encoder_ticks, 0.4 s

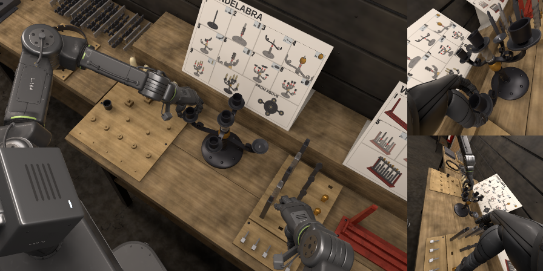R joints -40 118 44 110 130 -51 -34, 471 -225 324, 0 0 -100, 44 90 0, 81, tips 13 -10 103, 18 89 104, 3 89 105, -11 90 102, -24 88 86. L joints 99 60 -117 112 57 -45 54, 527 233 150, -3 1 -100, -97 24 3, 37, tips 13 -15 104, 20 -64 105, 5 -64 106, -8 -34 55, -18 -32 49. Torso joints 783. Base. Camera 188 -290 1190, 28 37 -89, 80 -59 1
1590,3386,2553,3296,3525,1463,1656,81,13,-10,103,18,89,104,3,89,105,-11,90,102,-24,88,86,3176,2733,713,3325,2693,1537,2667,37,13,-15,104,20,-64,105,5,-64,106,-8,-34,55,-18,-32,49,783,0,0,2048

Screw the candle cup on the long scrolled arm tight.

1589,3385,2552,3297,3524,1465,1656,81,13,-10,103,18,89,104,3,89,105,-11,90,102,-24,88,86,3149,2580,743,3319,2621,1121,3319,25,13,-21,105,20,-58,105,5,-57,106,-8,-34,55,-18,-32,51,784,0,0,2048
